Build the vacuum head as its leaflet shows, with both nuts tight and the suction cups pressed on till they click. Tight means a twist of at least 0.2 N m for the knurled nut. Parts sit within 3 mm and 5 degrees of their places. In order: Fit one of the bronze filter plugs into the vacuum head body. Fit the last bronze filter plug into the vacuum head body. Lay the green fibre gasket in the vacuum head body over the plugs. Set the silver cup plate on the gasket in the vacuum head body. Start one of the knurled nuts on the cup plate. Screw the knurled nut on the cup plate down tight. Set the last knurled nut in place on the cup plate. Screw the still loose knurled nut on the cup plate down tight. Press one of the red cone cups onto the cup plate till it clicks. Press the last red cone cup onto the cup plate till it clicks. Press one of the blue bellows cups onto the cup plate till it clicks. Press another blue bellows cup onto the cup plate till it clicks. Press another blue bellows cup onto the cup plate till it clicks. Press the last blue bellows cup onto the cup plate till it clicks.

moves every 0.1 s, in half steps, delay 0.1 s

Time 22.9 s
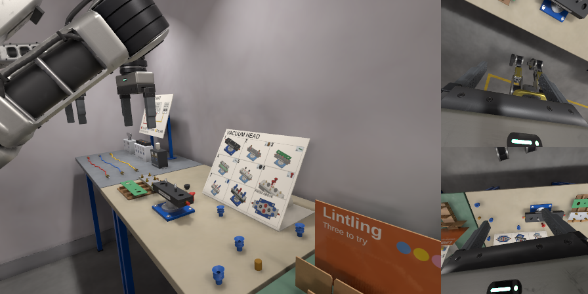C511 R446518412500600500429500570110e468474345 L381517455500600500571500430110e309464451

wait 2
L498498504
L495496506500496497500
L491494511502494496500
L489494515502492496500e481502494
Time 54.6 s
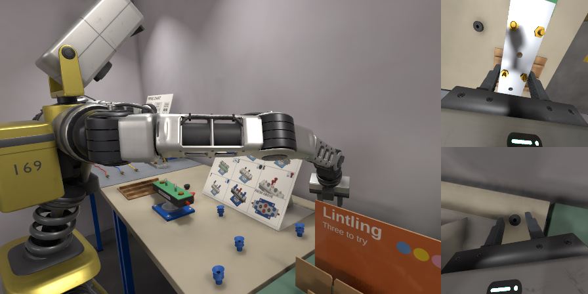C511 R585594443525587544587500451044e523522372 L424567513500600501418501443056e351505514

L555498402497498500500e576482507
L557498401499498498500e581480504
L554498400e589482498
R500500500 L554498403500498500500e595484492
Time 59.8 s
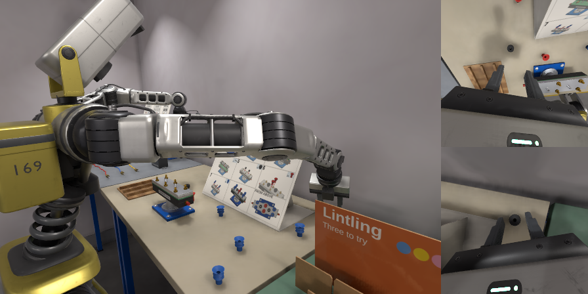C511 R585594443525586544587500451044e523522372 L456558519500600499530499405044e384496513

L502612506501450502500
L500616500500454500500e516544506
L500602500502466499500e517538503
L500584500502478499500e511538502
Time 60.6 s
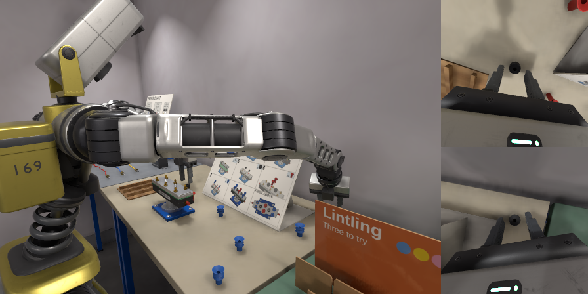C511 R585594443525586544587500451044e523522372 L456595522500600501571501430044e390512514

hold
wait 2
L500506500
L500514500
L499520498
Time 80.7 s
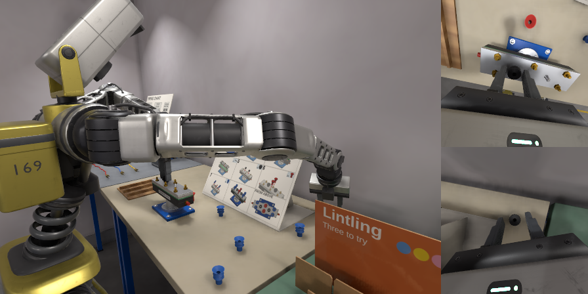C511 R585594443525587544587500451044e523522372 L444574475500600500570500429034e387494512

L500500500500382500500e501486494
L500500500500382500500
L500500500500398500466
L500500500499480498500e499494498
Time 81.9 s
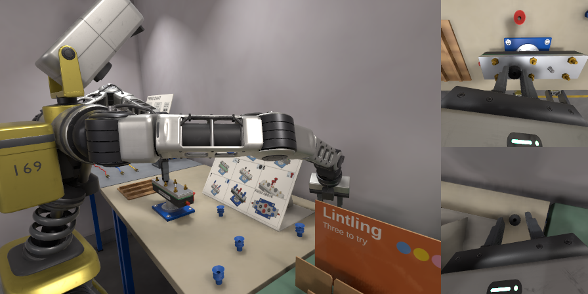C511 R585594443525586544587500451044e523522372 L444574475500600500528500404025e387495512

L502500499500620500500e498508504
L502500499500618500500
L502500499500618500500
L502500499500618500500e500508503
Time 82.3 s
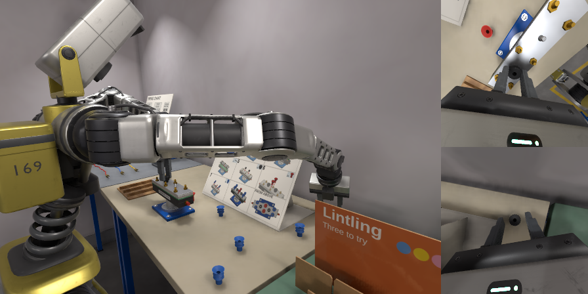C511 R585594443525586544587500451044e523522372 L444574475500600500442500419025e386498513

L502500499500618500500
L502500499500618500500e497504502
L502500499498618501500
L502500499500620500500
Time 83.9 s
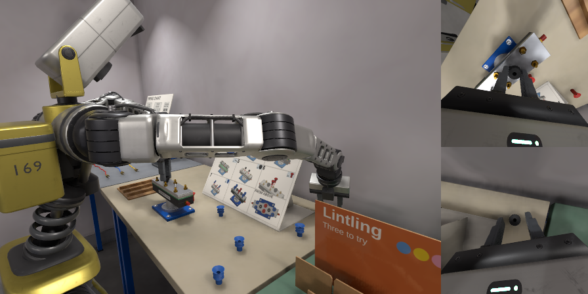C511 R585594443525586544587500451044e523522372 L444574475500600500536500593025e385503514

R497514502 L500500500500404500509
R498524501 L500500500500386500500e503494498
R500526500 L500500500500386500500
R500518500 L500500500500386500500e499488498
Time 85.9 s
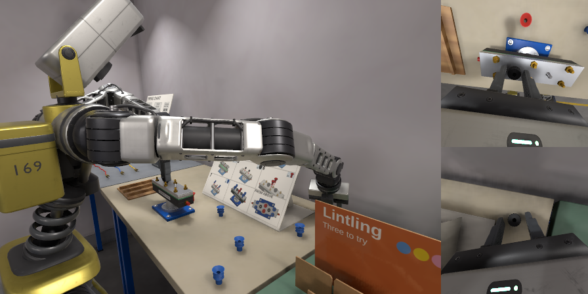C511 R585599444525587544587500451044e523525373 L444575476500600500561500421034e387495512

L500500500500400500466
L500500500500478500500e502496499
L500500500500564500500
L500500500500602500500
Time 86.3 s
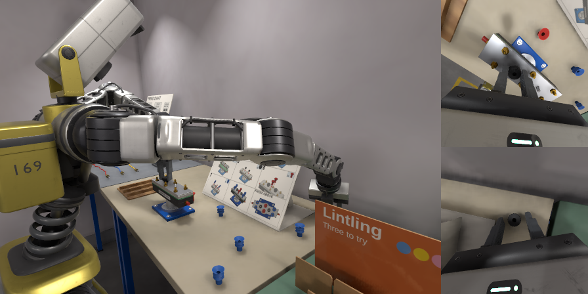C511 R585599444525587544587500451044e523525373 L444575475500600500587500450026e387494511

L500500500500608500500e500512503
L500500500500610500500
L500500500500610500500e498506501
L500500500500610500500
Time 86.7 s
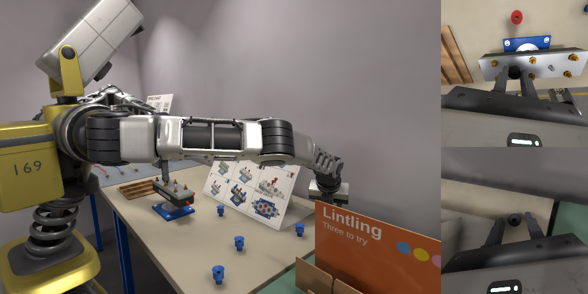C511 R585599444525586544587500451044e523525374 L444575475500600500522500402026e387496513

L500500500500608500500
L500500500500608500500e500508503
L500500500500610500500
L500500500500610500500
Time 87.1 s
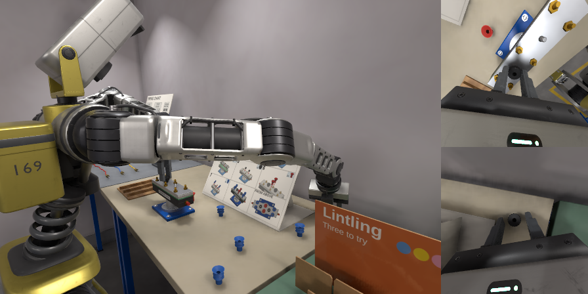C511 R585599444525587544587500451044e523525373 L444575475500600500443500418026e386498513

L500500500500608500500e500504500
L500500500500608500500
L500500500500610500500
L500500500500610500500
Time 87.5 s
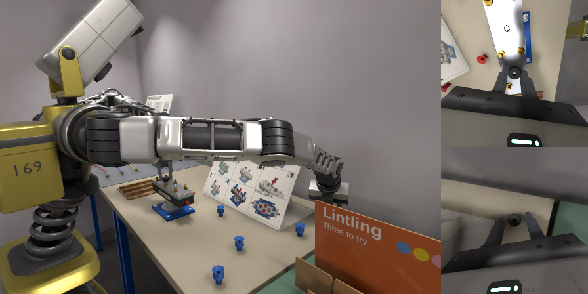C511 R585599444525586544587500451044e523525373 L444575475500600500401500486026e386500514

L500500500500608500500e504506499
L500500500500608500500
L500500500500610500500
L500500500500610500500e500502500
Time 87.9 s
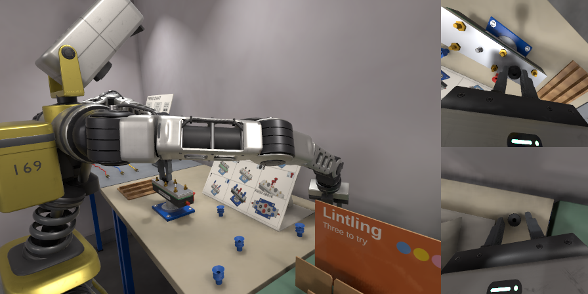C511 R585599444525586544587500451044e523525374 L444575475500600500423500563026e386502514

L500500500500608500500
L500500500500608500500
L500500500500606500500e500502500
L500500500500590500500
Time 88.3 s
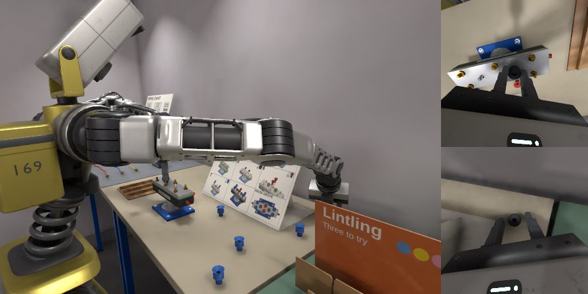C511 R585599444525587544587500451044e523525373 L444575475500600500493500600026e386503514

L500500500500568500500
L500500500500546500500
L500500500500528500500
hold
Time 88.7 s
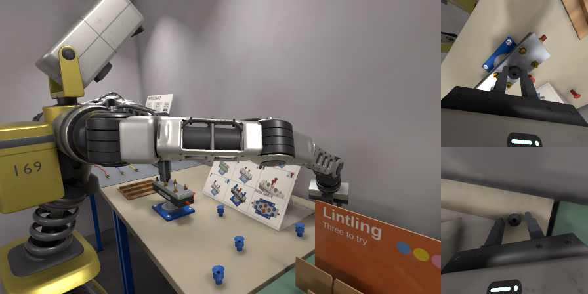C511 R585599444525587544587500451044e523525373 L444575475500600500537500593026e386504514

L500500500500504500500
hold
hold
L500500500500466500510
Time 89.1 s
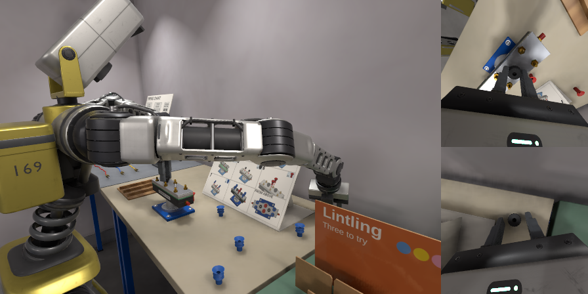C511 R585599444525586544587500451044e523525373 L444575475500600500540500592025e386504515

L500500500500436500490
L500500500500452500465e500494500
hold
hold
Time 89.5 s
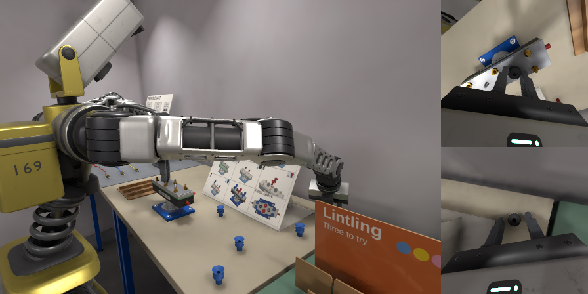C511 R585599444525587544587500451044e523525373 L444575475500600500510500599026e386504514

L500500500500504500500
L500500500500520500500
L500500500500540500500
L500500500500540500500
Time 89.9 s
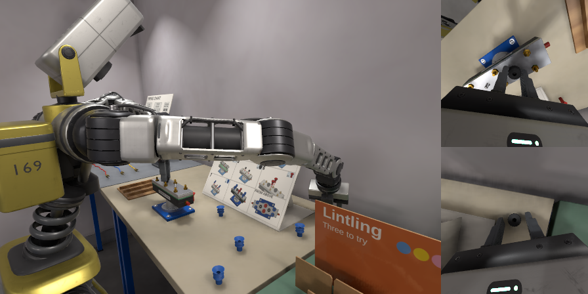C511 R585599444525587544587500451044e523525374 L444575475500600500520500598026e386503514

L500500500500530500500
L500500500500516500500
hold
hold
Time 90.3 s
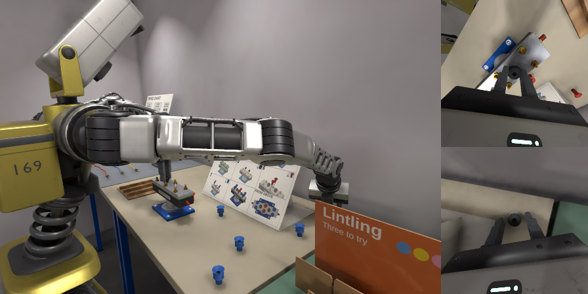C511 R585599444525586544587500451044e523525374 L444575475500600500537500593026e386504515

L500500500500458500510e497490500
L500500500500414500509
L500500500500398500500
L500500500500398500500
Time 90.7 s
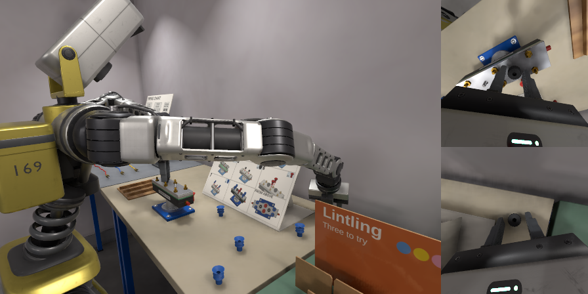C511 R585599444525586544587500451044e523525373 L444575475500600500497500600035e386503514

L500500500500398500500e503492498
L500500500500396500500
L500500500500396500500
L500500500500398500500e500492497
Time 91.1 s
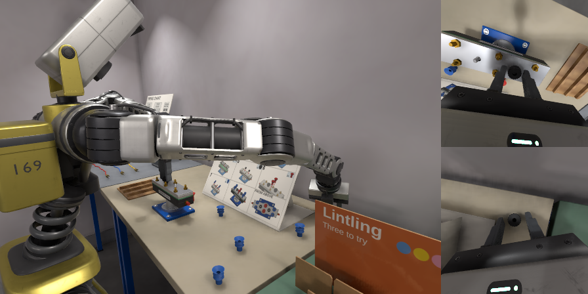C511 R585599444525586544587500451044e523525374 L444575475500600500427500568035e386502514

L500500500500398500500
L500500500500412500466
L500500500500488500500
L500500500500568500500e500496500
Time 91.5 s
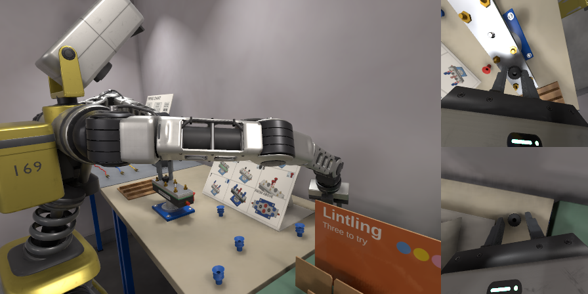C511 R585599444525586544587500451044e523525373 L444575475500600500401500511026e386501514

L500500500500606500500
L500500500500614500500
L500500500500614500500
L500500500502614499500e498502501
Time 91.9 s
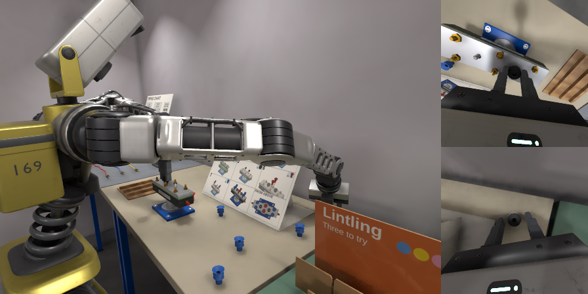C511 R585599444525586544587500451044e523525373 L444575475500600500435500576027e386502514

L500500500500614500500
L500500500500610500500
L500500500500592500500
L500500500500568500500e500498500
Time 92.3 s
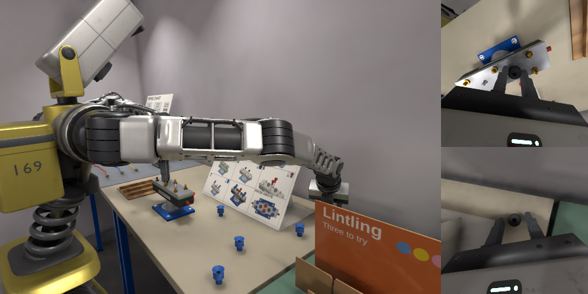C511 R585599444525587544587500451044e523525373 L444575475500600500512500599026e386504515

L500500500500546500500
L500500500500528500500
L500500500500514500500
hold
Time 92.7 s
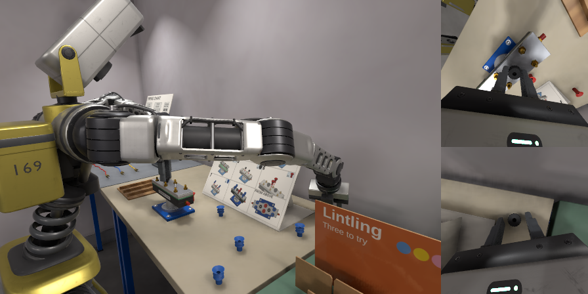C511 R585599444525586544587500451044e523525374 L444575475500600500540500592026e386504515

hold
L500500500500466500510
L500500500500438500490
L500500500500454500490
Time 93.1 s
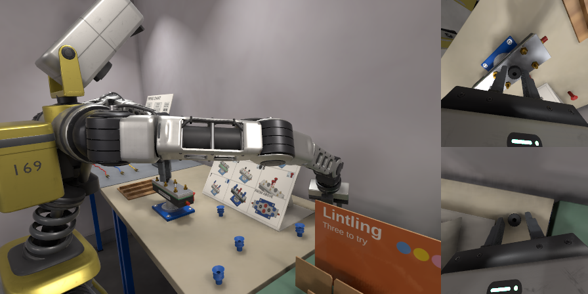C511 R585599444525586544587500451044e523525374 L444575475500600500524500597033e386504515

L500500500500482500474
hold
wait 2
L500500500500504500500
L500500500500522500500
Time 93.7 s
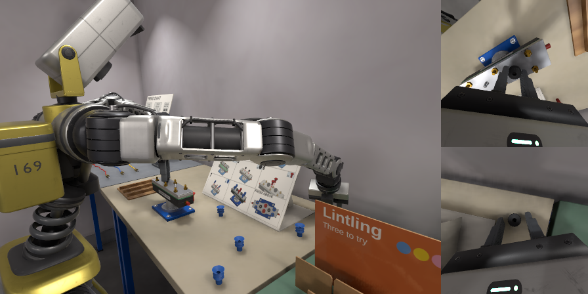C511 R585599444525586544587500451044e523525374 L444575475500600500511500599025e386504515

L500500500500540500500e502498499
L500500500500540500500
L500500500500530500500
L500500500500518500500
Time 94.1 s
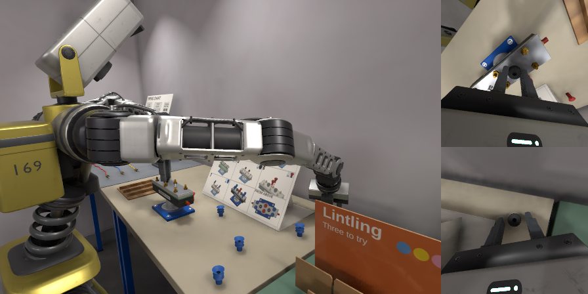C511 R585599444525586544587500451044e523525374 L444575475500600500531500595026e386504515

hold
hold
R500500500500500500460 L500500500500500500510
R500500500500500500460
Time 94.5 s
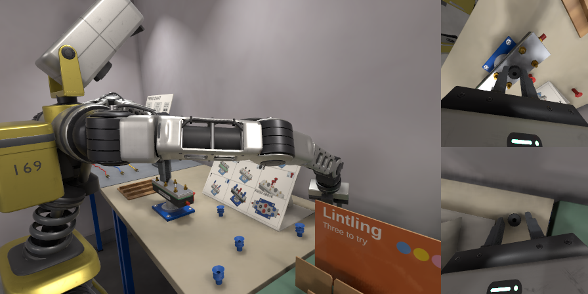C511 R585599444525586544587500451044e523525374 L444575475500600500537500593026e386504515

R500500500500500500470
hold
R499496498 L498496501500498500500
R497474495500496500500 L501476504500488500500
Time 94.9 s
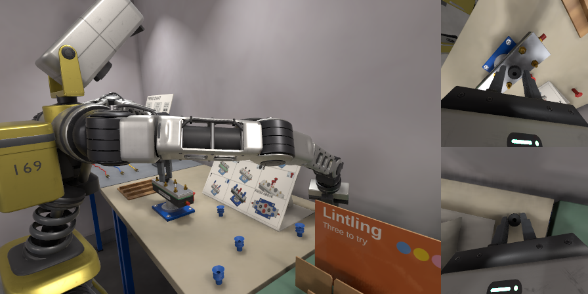C511 R585599444525587544587500451026e523525374 L444575475500600500537500593036e386504515

R493450490501490502500 L503456510500472497500
R483438476504478502500 L505458528499444496500e473474500
R467440460506468501500 L509472543498420494508
R454448452504470502500e496468419 L510488549500408493500e483496500
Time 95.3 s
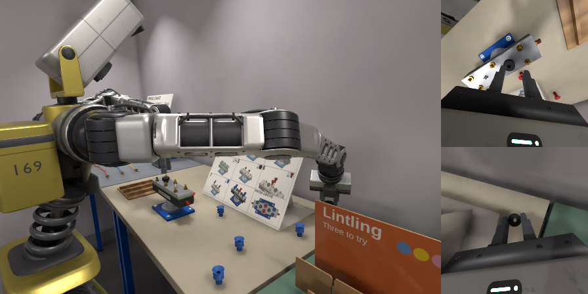C511 R582589439519586548592501461026e523520367 L445567480503600500506500600039e382500514

R445452453502474503500 L510500549503406493500e482496503
R433454454500480503500 L510508545504408492500e490496500
R424458456498486501500 L509510540504410492500e499500498
R424462466497492500500 L509508537505410494500e504498499
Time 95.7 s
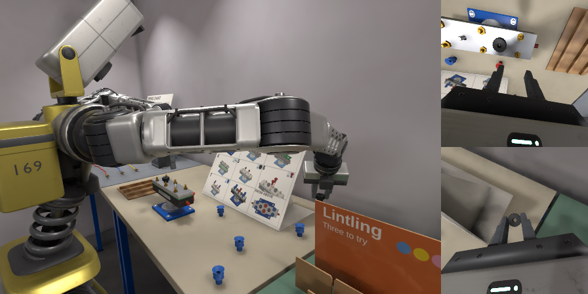C511 R569578429510585551597502478026e522514348 L447567490507600505440500580044e378499515

R429470477496496501500 L509510537507408495500e513496498
R436478489496500501500 L511512536508408497500e519494496
R442482497496502501500 L512512533507408500500e528496495
R443482503497504502500 L513508532509406499500e534498493
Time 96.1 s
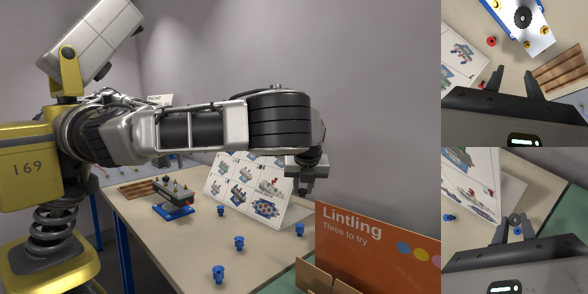C511 R554572425509587549598501479026e517511335 L449570498503599513403500523044e381499514

R441484510497504502500 L513510532507406500500e536498492
R428486519496506501500 L515510531508406501500
R413484530494508499500 L517510527508408504500
R402484538493510500500 L517510527506408505500
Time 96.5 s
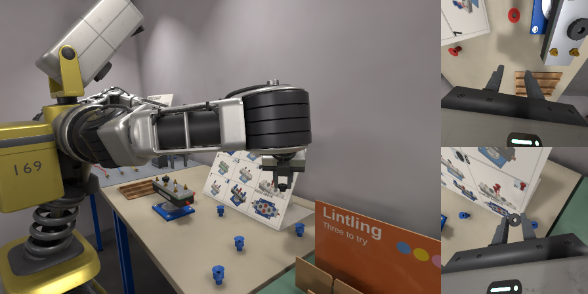C511 R539568428511588546597501475026e516510333 L453572505491598517411500453044e389498513

R394486544494510502500 L519508526505406504500e548508485
R392488548494510502500 L520508525506406505500e547510484
R392490548494510502500 L521508527505408507500e546518485
R392490548494510502500 L521510527502408506500e543520484
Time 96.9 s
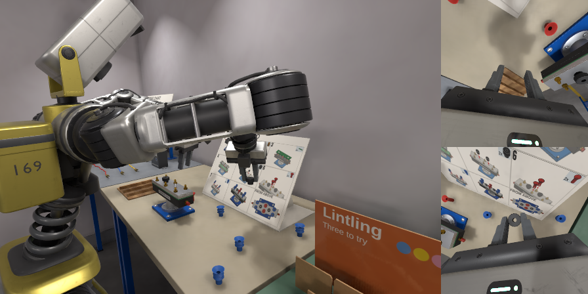C511 R516565438514590541595499468026e519504343 L457573511476597509464500407044e399501509

R390492549495510503500 L522510524500408507500
R392494548495510503500e495456614 L525508521500408507500
R390494546497510502500 L525506521500408507500
R389496545498510501500 L526506523497408507500
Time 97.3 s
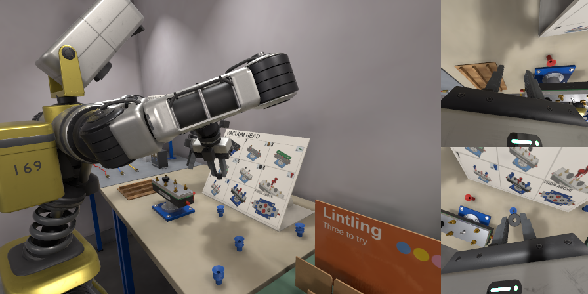C511 R492563448516592536592499461026e520495366 L462575516471595489533500406044e409507506

R391500541502508499500 L528508522496408505500
R400502535503504498500 L528510522496406505500
R408504529506502498500e454486594 L528508522495406503500
R417510525510500497500e456492580 L531508522494408502500
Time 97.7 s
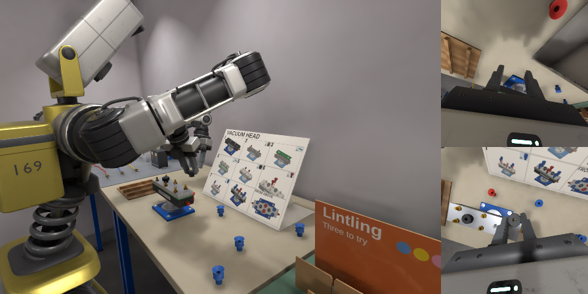C511 R469563457519591536590498457026e513490392 L468577521482593468587500451044e416516501

R430518518515496497500e463504566 L532508524494408502500
R454524508512494496500e475512545 L532510524493408500500
R477524502509494499500e489514523 L533510526493408497500
R490514500 L534510527493406497500
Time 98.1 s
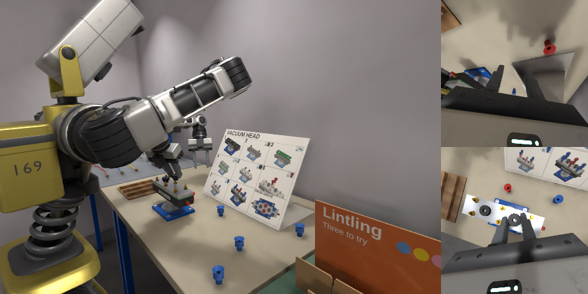C511 R456567460521587545591499459026e505490406 L475579525508591459598500519044e418522499

L537510525495406496500e433486548
L540516525495406493500e437482540
L540522525495408493500e450484526
R501500502 L545530522495416493500
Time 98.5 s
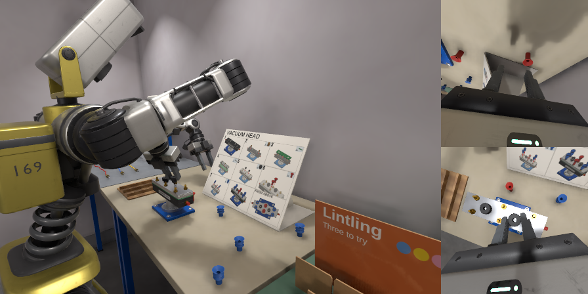C511 R455569460520587546592500460026e505492407 L483583531537588471562500578044e405519509

L545536515498432494500
L533536506499460496500
L520528500
L510516500502498499500
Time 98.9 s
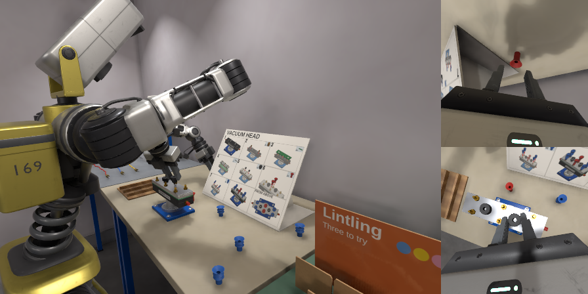C511 R456569460520587546592500460026e505492407 L491590533548587487525501597044e403520510

hold
hold
hold
R501504502
R501508502
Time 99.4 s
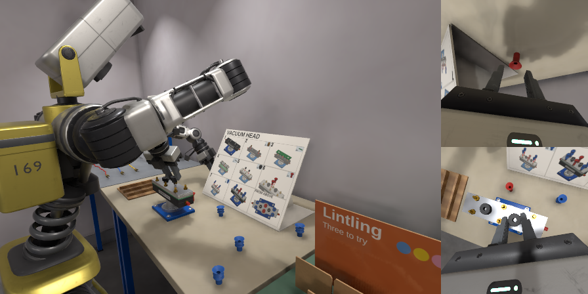C511 R456569460520587546592500460026e505492407 L492591533549586487525500597044e404522509

R501512502
R501514502
R500516500
R500516500
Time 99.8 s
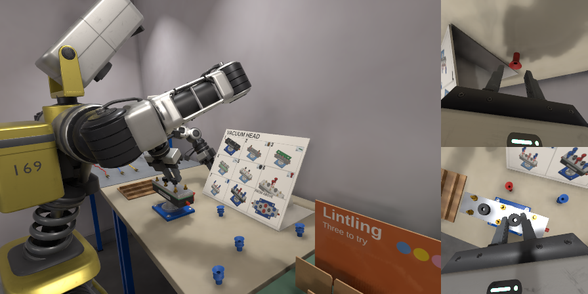C511 R456571460520587546592500460026e505493408 L492591534549586487525500597044e404522509

hold
hold
hold
R500504500500500500510
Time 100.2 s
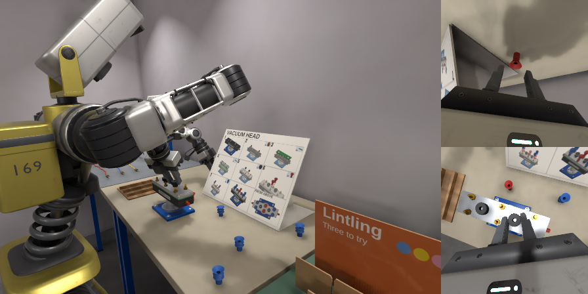C511 R456573460520587546592500460026e505495409 L492591533549586487525500597044e404522509

R500504500500500500508
hold
R500498500
R502500499486500505500
